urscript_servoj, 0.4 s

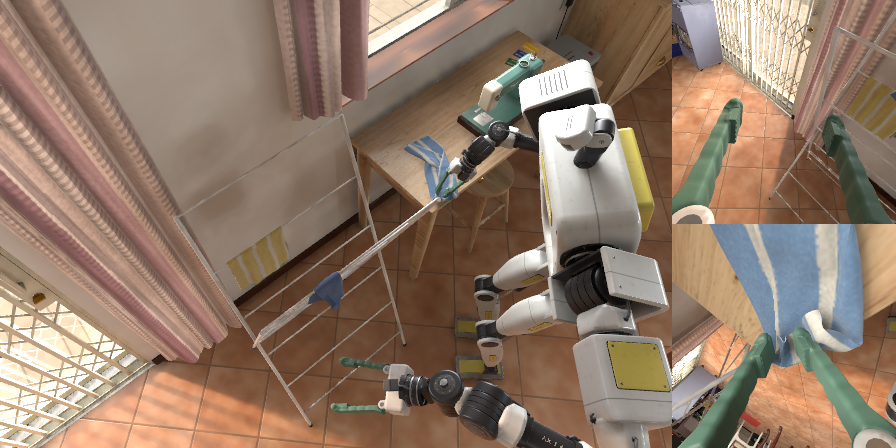R joints -14 13 28 117 -64 -41 139, 296 -385 792, 45 21 -87, -89 2 -46, 22. L joints 127 93 -104 122 -32 -21 102, 604 519 1266, 91 -8 -42, -9 -100 0, 90. Torso joints 538. Camera 554 772 2408, 8 -51 -85, -99 -10 -4
servoj([-0.2490, 0.2206, 0.4949, 2.0474, -1.1163, -0.7139, 2.4263]) # right
rq_move(210) # right
servoj([2.2132, 1.6231, -1.8065, 2.1259, -0.5574, -0.3631, 1.7810]) # left
rq_move(71) # left
set_torso([0.538])

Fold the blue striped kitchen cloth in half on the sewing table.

servoj([-0.2501, 0.2278, 0.4981, 2.0586, -1.1291, -0.7131, 2.4467]) # right
rq_move(180) # right
rq_move(72) # left
